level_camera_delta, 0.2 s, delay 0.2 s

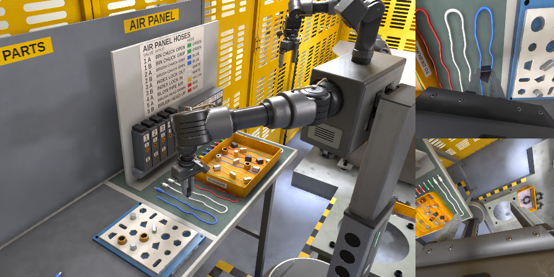R 427 570 1791, 0 100 0, 70 0 71, 110. L -61 842 1065, 1 100 0, -77 0 -64, 19. Base. Camera 936, 1 50 87, 100 -2 0

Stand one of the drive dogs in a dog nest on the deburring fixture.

R500500500500500500500 L436514423500474501481 B500500500
